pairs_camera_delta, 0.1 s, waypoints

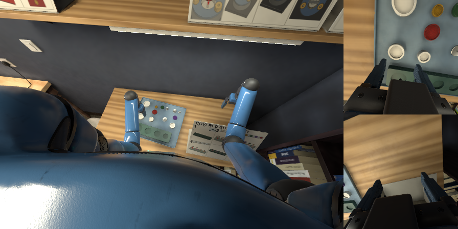R 403 -46 786, 0 45 89, 97 22 -11, 94. L -246 -6 892, 0 45 89, 95 26 -14, 68. Base. Camera 891, 0 -45 -89

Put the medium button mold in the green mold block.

R: position x=+0 y=+0 z=+0 | L: position x=-11 y=+1 z=+25 rotation rx=+0.3 ry=-0.1 rz=+0.1 | base forward=+0 left=+0 turn_left=+0.0
